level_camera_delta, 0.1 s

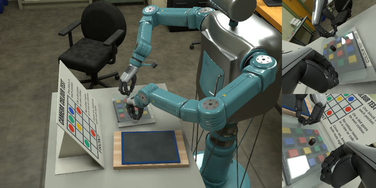R -47 971 1312, 0 100 -1, -74 0 -67, 14, tips 13 30 124, 25 55 125, 8 63 125. L -10 972 1130, 0 100 0, 64 0 -77, 16, tips 18 -31 124, 23 -64 126, 6 -60 124. Base. Camera 1024, 1 60 80, 100 -2 0

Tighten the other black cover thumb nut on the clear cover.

R499500502501505500486t506529488i495485493m498482491 L501500500500505500485t498471488i498520493m499510496 B500500500
